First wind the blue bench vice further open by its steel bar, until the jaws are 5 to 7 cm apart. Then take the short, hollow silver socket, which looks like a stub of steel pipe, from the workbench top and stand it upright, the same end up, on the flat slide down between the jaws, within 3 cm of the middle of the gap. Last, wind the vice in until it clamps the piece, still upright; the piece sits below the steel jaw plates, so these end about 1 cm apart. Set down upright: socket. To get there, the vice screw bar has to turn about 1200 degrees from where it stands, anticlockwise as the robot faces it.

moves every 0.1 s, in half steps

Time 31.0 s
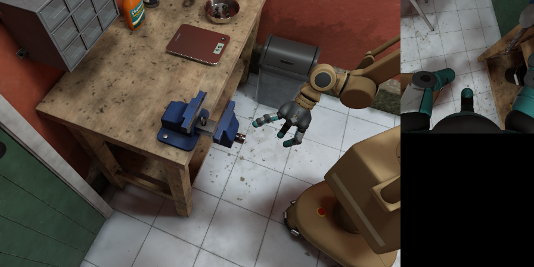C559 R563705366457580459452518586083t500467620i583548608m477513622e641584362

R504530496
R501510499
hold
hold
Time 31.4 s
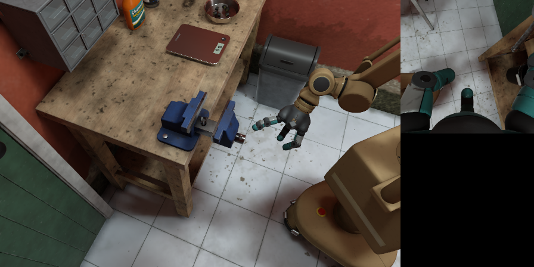C559 R564708365458581459452518586083t500467620i583548608m477513622e637586364

R479504509
R456512517
R450524514
R458534499
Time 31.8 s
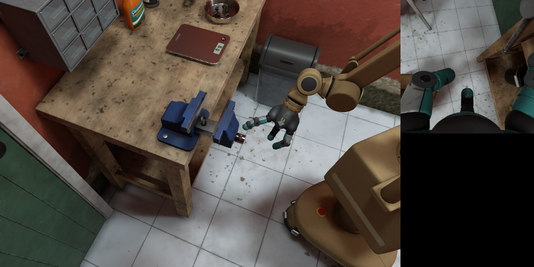C559 R556712368458581459452519586083t500467620i583548608m477513622e632589366

R461548465
R462554431
R460528408
R460490400
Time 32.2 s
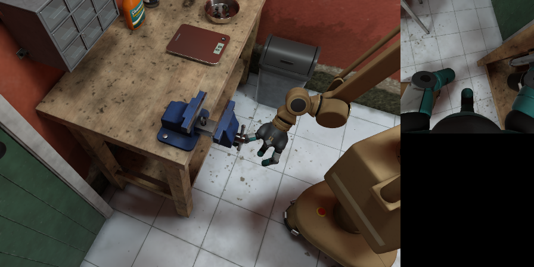C559 R547719354457580459454519587084t500467620i584549607m477513622e621596363

R466448409
R476412431
R491390473
R504386518504496504500i505503496
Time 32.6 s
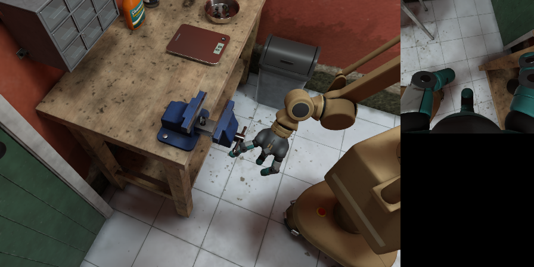C559 R543702343459581459453520586078t500467620i576544614m477513622e630588354

R520410564i505503496
R532440591i505503497
R540486606i505503497
R538528604i505503497
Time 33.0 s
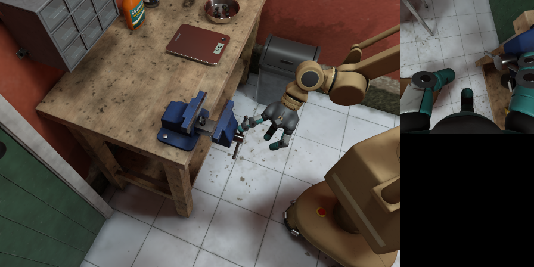C559 R549693358458581459451518585078t500467620i577545614m477513622e643582357

R528570581i502501498
R516596549i502501498
R499606501i502501498
R483598461i502501498
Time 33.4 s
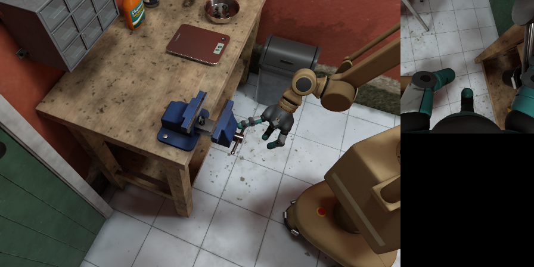C559 R552713367456580459452518586086t500467620i587550605m477513622e630590366

R469568427i501501499
R459532407i499500500
R459484401i499499501
R464442407i499500501
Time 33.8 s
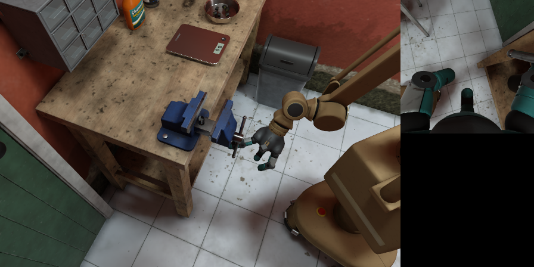C559 R543717350457580459455520587086t500467620i587550604m477513622e620596361

R478408433i501501498
R491388467i502501498
R509390521i502501498
R524408566i502501498
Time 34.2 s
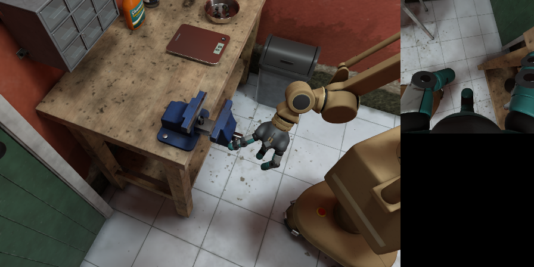C559 R543697346459581459452519586081t500467620i580546612m477513622e635585354

R533446596i502501498
R538486610i502501498
R536532601i502501498
R530570581
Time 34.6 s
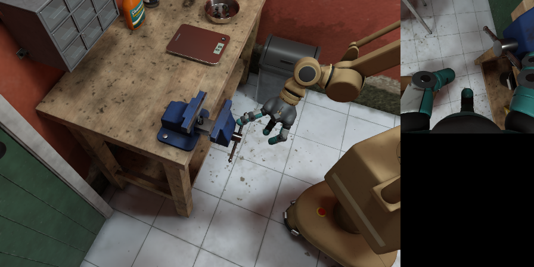C559 R550696364458581459451518585081t500467620i580546612m477513622e641583360

R513596540i502501498
R497604497i502501498
R479592454i502501498
R465568423
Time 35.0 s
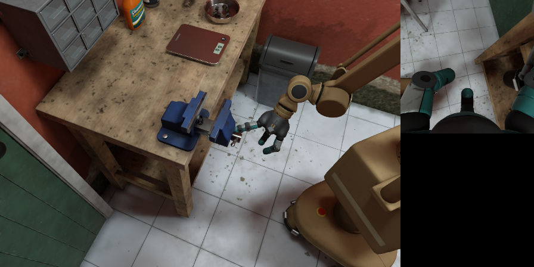C559 R548718364456580459453518586087t500467620i589551603m477513622e624594367

R459526404i499499502
R457484397i499499502
R465438411i499499502
R475410433i500500499
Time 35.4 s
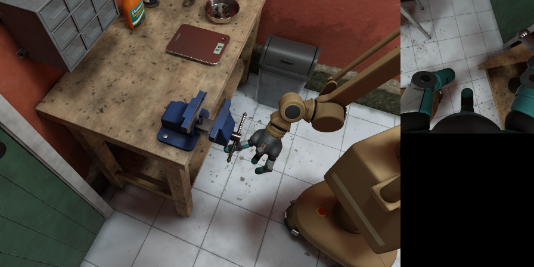C559 R540713346458580458455521587084t500467620i584549608m477513622e622594358

R488428462i502501498
R496466490i502501498
Ri502501498
Ri502501498
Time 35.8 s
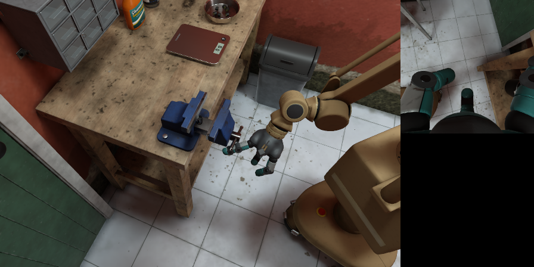C559 R539707343458581459453519586085t500467620i586550606m477513622e628589354

R501496501
hold
Ri502501498
R500496503
hold
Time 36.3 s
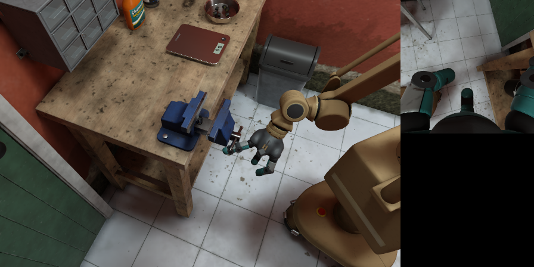C559 R539706343458581459452518586086t500467620i587550605m477513622e628589354

R500496503
hold
hold
hold
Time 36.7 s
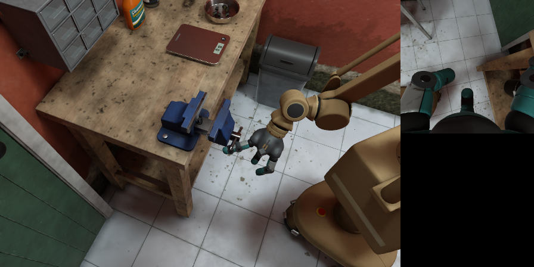C559 R539706343458581459452518586086t500467620i587550605m477513622e628589354

R507456519
R516416540
R528414570i502501498
R533446593i502501498
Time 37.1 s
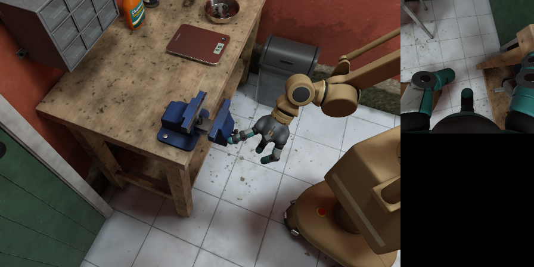C559 R543694350459581459451518585082t500467620i581547611m477513622e639583355

R536498601
R536540596
R525576573
R513600540i502501498
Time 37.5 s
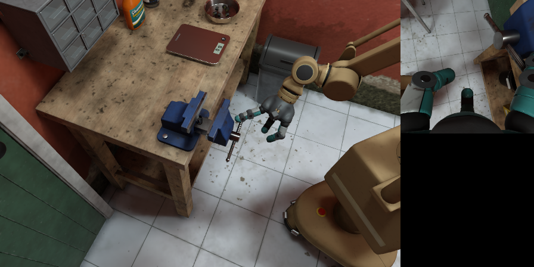C559 R550700369457580459451518585084t500467620i584549608m477513622e637586363

R494604494i502501498
R478594457i501501499
R465562423i500500499
R457526400i499500501
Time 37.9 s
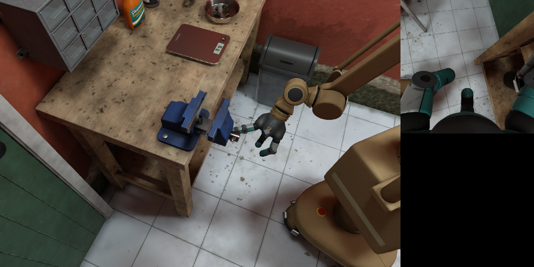C559 R546719363456580459453518586089t500467620i590552601m477513622e621596366

R460478397
R467438407i499499501
R480404439
R493382479i502501498
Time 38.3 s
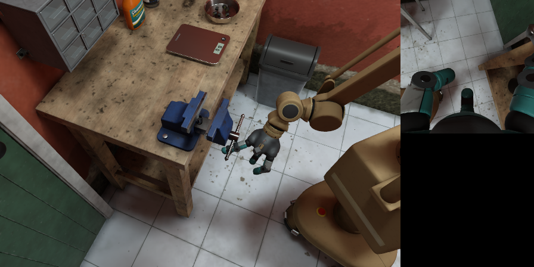C559 R539710345458581458455522586083t500467620i583548609m477513622e625591356

R512390530i502501498
R525412570i502501498
R534452597i502501498
R538494607i502501498
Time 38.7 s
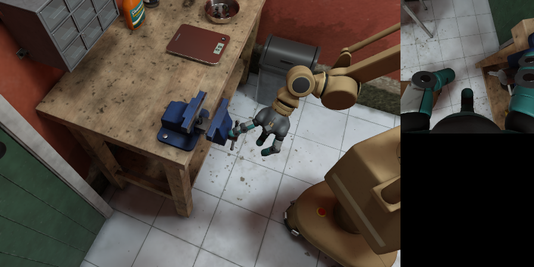C559 R544693356459581459451519585080t500467620i579545613m477513622e640583356

R533540596
R526576574i502501498
R509598533i502501498
R493604490i502501498
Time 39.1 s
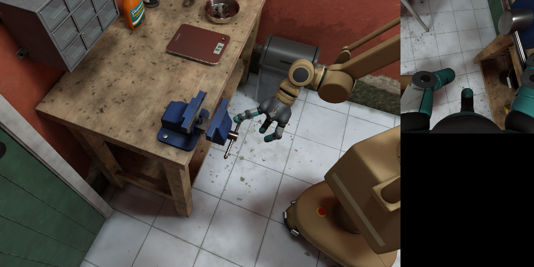C559 R549707371457580459451518586084t500467620i584549608m477513622e631589366

R477588447i501501499
R465560417i499500501
R459516401i499499502
R457476397i499499502
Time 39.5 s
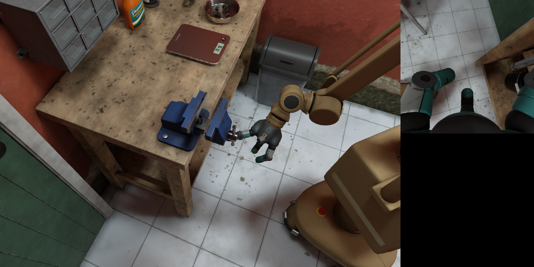C559 R542720358456580459454519587088t500467620i589552602m477513622e619597363

R467432413
R480400439i500500499
R498382486i502501498
R512386536i502501498
